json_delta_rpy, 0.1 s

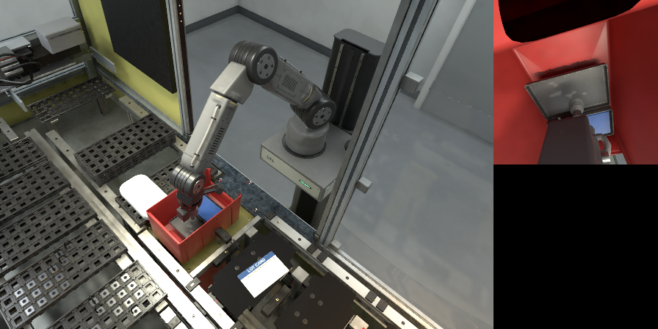R 563 -26 15, 0 0 -100, 0 -100 0, 0. Base. Camera 887 472 922, -50 -45 -74, -70 71 4

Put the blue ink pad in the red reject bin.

{"arm": {"position": {"x": 0.3, "y": 0.4, "z": -5.4}}}
